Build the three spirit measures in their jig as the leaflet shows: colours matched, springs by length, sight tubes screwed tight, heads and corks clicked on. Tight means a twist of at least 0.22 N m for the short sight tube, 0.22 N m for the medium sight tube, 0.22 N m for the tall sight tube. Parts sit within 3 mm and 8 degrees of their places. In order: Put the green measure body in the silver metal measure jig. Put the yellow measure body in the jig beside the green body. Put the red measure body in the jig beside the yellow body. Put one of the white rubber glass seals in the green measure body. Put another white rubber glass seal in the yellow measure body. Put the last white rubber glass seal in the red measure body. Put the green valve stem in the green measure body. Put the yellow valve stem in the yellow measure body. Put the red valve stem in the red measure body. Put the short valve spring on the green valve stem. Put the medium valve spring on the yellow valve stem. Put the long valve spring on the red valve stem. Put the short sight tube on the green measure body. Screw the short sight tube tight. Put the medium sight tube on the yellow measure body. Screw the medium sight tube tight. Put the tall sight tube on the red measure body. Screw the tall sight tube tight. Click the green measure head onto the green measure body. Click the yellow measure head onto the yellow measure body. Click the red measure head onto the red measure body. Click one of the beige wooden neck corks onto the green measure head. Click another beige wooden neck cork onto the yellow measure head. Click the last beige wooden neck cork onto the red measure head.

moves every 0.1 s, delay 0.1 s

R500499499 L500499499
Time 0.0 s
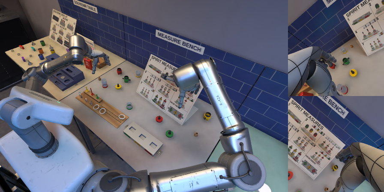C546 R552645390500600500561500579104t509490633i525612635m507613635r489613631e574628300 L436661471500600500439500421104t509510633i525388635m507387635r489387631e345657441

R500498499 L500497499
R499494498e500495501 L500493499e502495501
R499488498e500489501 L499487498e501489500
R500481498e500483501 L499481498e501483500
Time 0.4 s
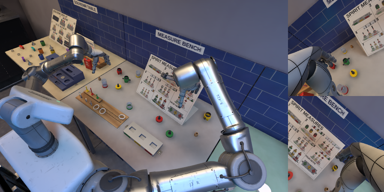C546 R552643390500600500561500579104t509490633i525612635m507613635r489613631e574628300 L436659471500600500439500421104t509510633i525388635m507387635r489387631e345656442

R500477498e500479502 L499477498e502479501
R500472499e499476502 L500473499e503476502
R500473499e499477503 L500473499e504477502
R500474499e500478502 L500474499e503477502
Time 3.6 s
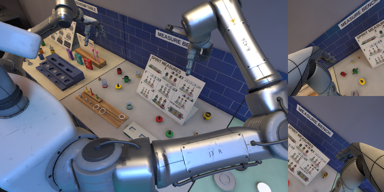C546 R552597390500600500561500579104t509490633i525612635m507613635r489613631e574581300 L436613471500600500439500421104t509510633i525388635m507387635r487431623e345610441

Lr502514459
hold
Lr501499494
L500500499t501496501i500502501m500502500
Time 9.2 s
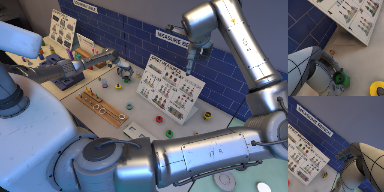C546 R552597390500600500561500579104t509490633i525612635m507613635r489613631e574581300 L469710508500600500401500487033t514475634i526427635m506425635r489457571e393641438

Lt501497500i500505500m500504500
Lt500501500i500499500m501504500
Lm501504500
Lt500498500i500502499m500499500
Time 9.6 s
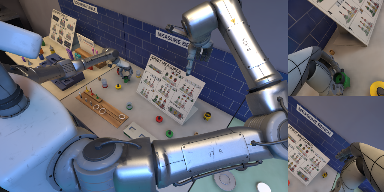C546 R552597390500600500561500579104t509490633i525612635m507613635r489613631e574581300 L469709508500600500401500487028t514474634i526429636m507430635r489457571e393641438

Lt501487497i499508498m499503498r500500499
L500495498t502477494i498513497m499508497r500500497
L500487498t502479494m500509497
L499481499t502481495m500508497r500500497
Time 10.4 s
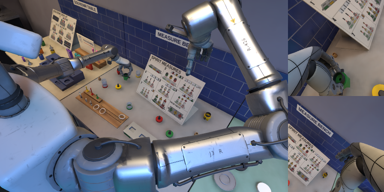C546 R552597390500600500561500579104t509490633i525612635m507613635r489613631e574581300 L469702508500600500401500487025t515472634i526430636m507432634r489457566e390640440

Lt502479494i498513496m500508497r500499497
Lt502479494r500499497
L500493497500501500500t502478494
L501482493500503500500t502477494i498514496m499509497r500499499
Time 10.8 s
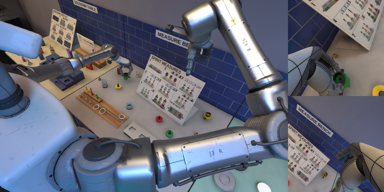C546 R552597390500600500561500579104t509490633i525612635m507613635r489613631e574581300 L469702508500600500401500487025t515472634i526430636m507432634r489455562e390640440

L503477485500508500500t502476493r500498499
L507480475500514500500t502475492i498515495m500510496
L510488467499518500500t502473491i498516494m500511495
L512494464499519499500t502473491
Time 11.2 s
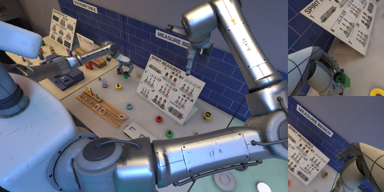C546 R552597390500600500561500579104t509490633i525612635m507613635r489613631e574581299 L471695503500600500400500498024t515472634i526430636m506432635r489453560e387638440

L512498463499520499500t502473491
L511499464499520500500t502473491m500510496
L511499463498520500500t502473491
L512498463498520500500t502473491
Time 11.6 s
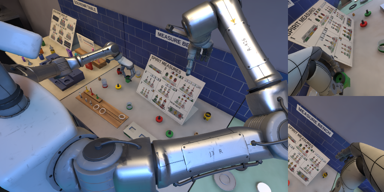C546 R552597390500600500561500579104t509490633i525612635m507613635r489613631e574581300 L476694489500600500403500525024t515472634i526431635m507432634r489453560e386640440

L512499463499520500500t502473491m499510496
L512499463499520500500t502473491
L512499464499520500500t502473491
L511498465499520500500t502473491
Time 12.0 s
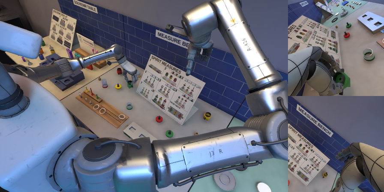C546 R552597390500600500561500579104t509490633i525612635m507613635r489613631e574581300 L480694474500600499414501551024t515472634i526431635m506432634r489453560e389641439

L510499469499517500500t502473491e516498501
L507499476499513500500t502473491
L503499485499508501500t502473491i497516495
L501498493t502473491
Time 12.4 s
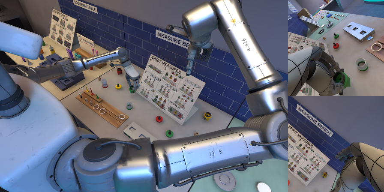C546 R552597390500600500561500579104t509490633i525612635m507613635r489613631e574581300 L484694462499600498428501570024t515472634i526431635m506432634r489453560e393641439

Lt502473491
Lt502474492
Lt502474491
Lt502474491 B496501499
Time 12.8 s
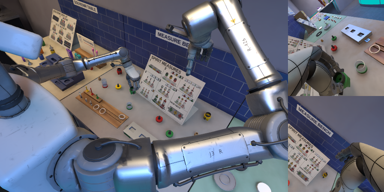C546 R552597390500600500561500579104t509490633i525612635m507613635r489613631e574581300 L485694460499600498431501572024t515471634i526430636m506432634r489453560e395641439

Lt502474491 B484504495
Lt502474491 B468509489
L496496496500500499500t502474491 B456512485
Lt501474491i497517494 B452514484
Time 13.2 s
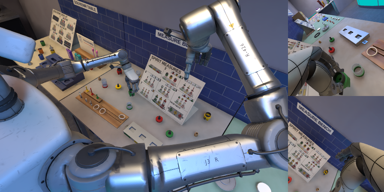C546 R548598383499600499563501578104t509490633i525612635m507613635r489613631e569581293 L482694454498600497432501573024t515471634i526430636m506432635r489453560e391641435

Lt501474492 B456512485
Lt501474492 B468509489
L504504504t501474491 B485504495
Lt501474491
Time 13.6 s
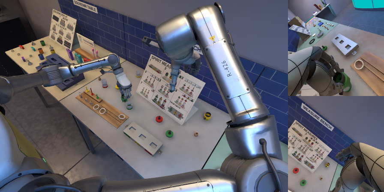C546 R534596366501600501565499576104t509490633i525612635m507613635r489613631e554581277 L472692440500600498435501576024t515472634i526430635m506432634r489453560e383641426

Lt501474491
Lt501474491
Lt501474491
Lt501474491
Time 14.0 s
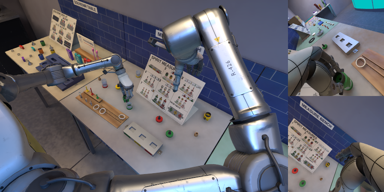C546 R538598369499600499565501576104t509490633i525612635m507613635r489613631e553581276 L474694442499600497435501576024t515471634i526430635m506432634r489453560e383641425

Lt501474491
Lt501474491
Lt501474491
Lt501474491
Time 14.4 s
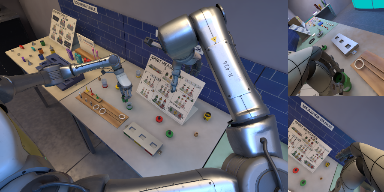C546 R536597367500600500565500576104t509490633i525612635m507613635r489613631e553581276 L473694441499600497435501576024t515471634i526430635m506432634r489453560e382641425

Lt501474491
L498493496500501500500t501474491
L499485492500503500500t501474492
L503482485500508500500t501474492
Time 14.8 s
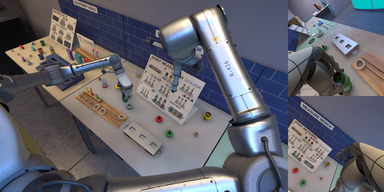C546 R536597368500600500565500576104t509490633i525612635m507613635r489613631e553581276 L473692441499600497436501576024t515471634i526430635m506432634r489453560e382641425

L506488477500513500500t501474491m500509496
L509496470500516500500t501474491
L509501466500518501500t501474491
L509502465499519501500t500474491
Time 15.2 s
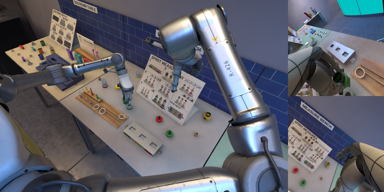C546 R536597368500600500565500576104t509490633i525612635m507613635r489613631e553581276 L476689431498600498451501587024t515471634i526430635m506432634r489453560e385639425

L508502465499519501500t500474491
L508502466500518500500t500474491
L509503466500518500500t500474491
L508503466499518501500t500474492
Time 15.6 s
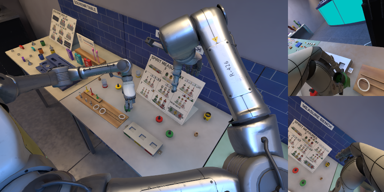C546 R536597368500600500565500576104t509490633i525612635m507613635r489613631e553581276 L480690417497600498476501597024t515471634i526430635m506432634r489453560e393640423

L508503465499518501500t500474492
L509503465500518500500t500474492
L509503466500518500500t500474491
L507506468500518501500t500474491
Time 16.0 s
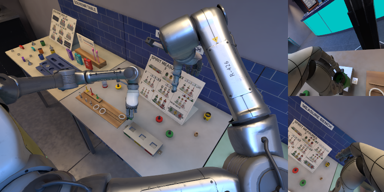C546 R536597368500600500565500576104t509490633i525612635m507613635r489613631e553581276 L484692403496600499502501600024t515472634i526430635m506432634r489453560e403641419

L507512470499517501500t500474492m500509497
L505517477499512500500t500474492
L501520488500506500500t500474492
L498516497t500474491
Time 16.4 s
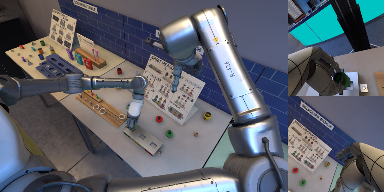C546 R537597367500600500565500576104t509490633i525612635m507613635r489613631e553581276 L487698392495600499522502597024t515472634i526430635m507432635r489453560e412643413

L497508500t500474491
Lt500474491
Lt500474492
Lt500474492
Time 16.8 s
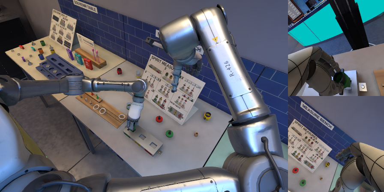C546 R536597368500600500565500576104t509490633i525612635m507613635r489613631e553581276 L486701392495600499523502597024t515471634i526430635m507432635r489453560e412644411

L500501500500500499500t500474492
L500504501499501498500t500474492
L500507501498502498500t500474491
L499507500499501499500t500474491
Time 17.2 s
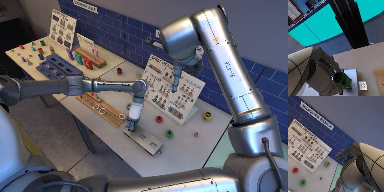C546 R537597367500600500565500576104t509490633i525612635m507613635r489613631e553581276 L487703392496600499524502597024t515472634i526430635m507432635r489453560e412645411

L499505499t500474491
Lt500474492
Lt500474492
Lt499474492
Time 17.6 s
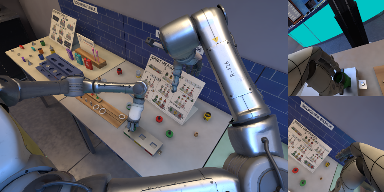C546 R536597367500600500565500576104t509490633i525612635m507613635r489613631e553581276 L487705392497600498524503597024t515472634i526430635m507432635r489453560e413645410

Lt499474492
Lt499474492
L498499500t499474491
L497499500t499474491
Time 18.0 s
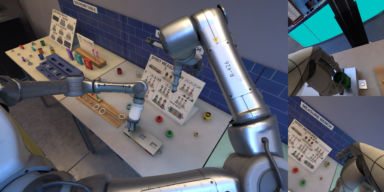C546 R536597367500600500565500576104t509490633i525612635m507613635r489613631e553581276 L487705392497600498524503597024t515472634i526430635m507432635r489453560e413645410

Lt499474492
Lt499474492
Lt499474492
Lt499474492
L498500500t499474491
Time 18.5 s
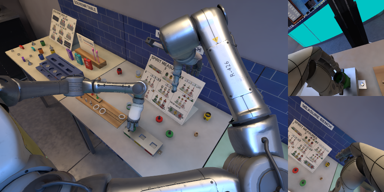C546 R536597367500600500565500576104t509490633i525612635m507613635r489613631e553581276 L487705392497600498524503597024t515472634i526430635m507432635r489453560e412645410

L498504500t499474491
L498508500t499474491
L499507500t499474492
Lt499474492
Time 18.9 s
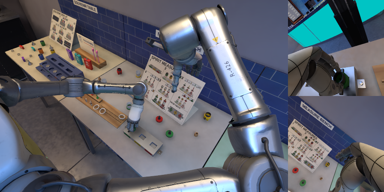C546 R536597367500600500565500576104t509490633i525612635m507613635r489613631e553581276 L487707392497600498524503597024t515471634i526430635m507432635r489453560e413646410

Lt499474492
Lt499474492
Lt499480494i498513496m500507497
Lt500493499i499504499m500502499
Lt500501500i500499500m500499500
hold
Li500499500m500499500
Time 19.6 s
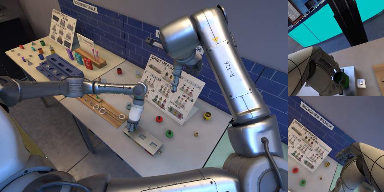C546 R536597367500600500565500576104t509490633i525612635m507613635r489613631e553581276 L487707392497600498524503597026t515473634i526429636m507431635r489453560e413646409

Lt500501500m500499500
Lt500503500i500497500m500497500
Lt499506500i500493500m500491501r500501503
Lt499508500i500490500m500485501r500503506
L498499499t499509500i500490500m500482500r500503507
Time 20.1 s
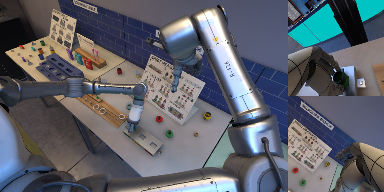C546 R537597367500600500565500576104t509490633i525612635m507613635r489613631e553581276 L487707392497600498524503597034t514476634i526425636m507428634r489453561e413646409

Li500493500m500491500r500502507
Lt500503500m500498500
Lr500500503
hold
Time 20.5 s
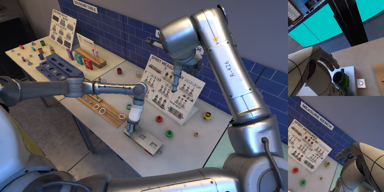C546 R536597367500600500565500576104t509490633i525612635m507613635r489613631e553581276 L487707392497600498524503597055t513485634i526415636m507412635r489457569e413646409

L498497500m500501500r500500501
L498487500
L499474501500499500500
L502464505500494500500
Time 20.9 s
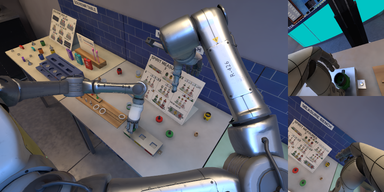C546 R537597367500600500565500576104t509490633i525612635m507613635r489613631e553581276 L486704392497600498524503597055t513485634i526414636m507414635r489457571e412646410

L505461510500488500500
L507467515500483500500e496486512
L508477517500481500500e495489510
L508485518500480500500
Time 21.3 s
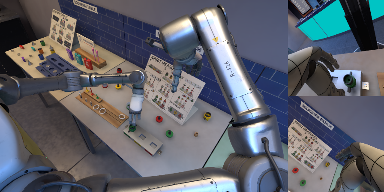C546 R536597367500600500565500576104t509490633i525612635m507613635r489613631e553581276 L489690397497600498506502600055t513485634i526414636m507414635r489457571e410641415

L508488518500480499500
L508490518500479499500
L507491517500479499500
L507492517500480499500
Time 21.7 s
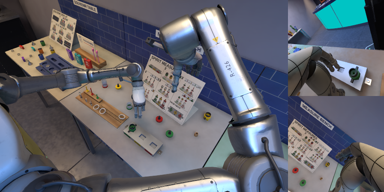C546 R536597368500600500565500576104t509490633i525612635m507613635r489613631e553581276 L494686404498600497476502597055t513485634i526414636m507414635r489457571e407639418

L508492518501480499500
L508491518501480500500
L508491517501480500500
L508491517501480499500
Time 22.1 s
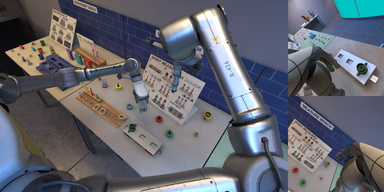C546 R536597368500600500565500576104t509490633i525612635m507613635r489613631e553581276 L497682412498600497450501587055t513485634i526414636m507414635r489457571e404639419

L508491517501480499500
L508491517501480499500
L508491517500480499500
L508492517500480499500
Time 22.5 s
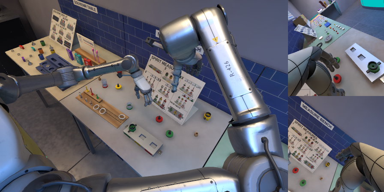C546 R536597368500600500565500576104t509490633i525612635m507613635r489613631e553581276 L502679419499600498427501569055t513485634i526414636m507414635r489457571e401639420

L507492516501481499500
L505494513501485499500
L503495508501490500500
L501497504501495500500
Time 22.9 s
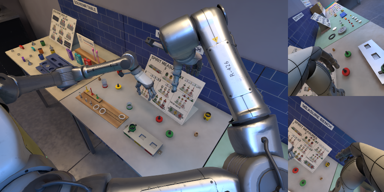C546 R536597368500600500565500576104t509490633i525612635m507613635r489613631e553581276 L505676425500600498413502549055t513485634i526414636m507414635r489457571e400640421

hold
hold
hold
B502499496
B510496484
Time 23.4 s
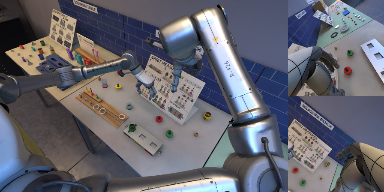C546 R536597368500600500565500576104t509490633i525612635m507613635r489613631e553581276 L505676426500600498412501547055t513485634i526414636m507414635r489457571e400640421

B520491468
B530486452
B537482441
B542480434
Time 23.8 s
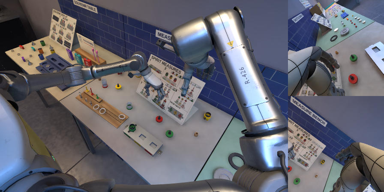C546 R548596360501600500571500570104t509490633i525612635m507613635r489613631e559581267 L522676420501600498416502554055t513485634i526414636m507414635r489457571e418640423

B542480434
B539482438
B532485448
B524489461
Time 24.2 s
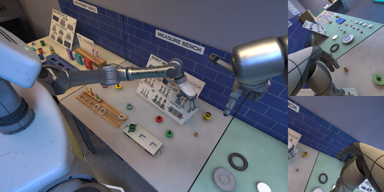C546 R579598337499600500583501556104t509490633i525612635m507613635r489613631e570581244 L564677402499600498427501568055t513485634i526414636m507414635r489457571e460640425

B513494479
hold
hold
hold
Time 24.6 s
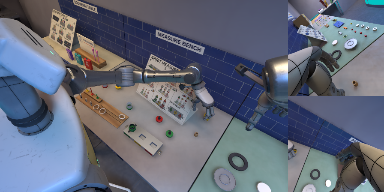C546 R588597327499600500587500550104t509490633i525612635m507613635r489613631e573581235 L578676392499600499432501574055t513485634i526414636m507414635r489457571e476640423

hold
hold
hold
hold
